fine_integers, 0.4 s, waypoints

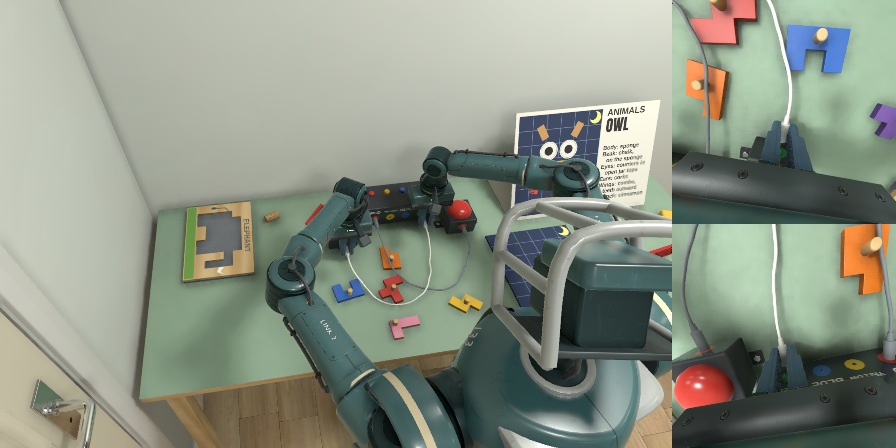R 563 -177 777, -3 0 -100, 26 97 0, 10. L 558 61 778, 0 0 -100, 25 97 0, 10. Base. Camera -95 404 1735, 59 -28 -76, -41 -91 2
56317,-17744,77730,-4032,-30881,-9,989,55850,6127,77773,-3912,-31121,-21,989,0,0,0

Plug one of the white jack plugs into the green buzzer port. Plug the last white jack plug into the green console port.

56377,-17665,77769,-3913,-30008,-172,0,55884,6262,77673,-3911,-31126,-10,0,-5,5,1
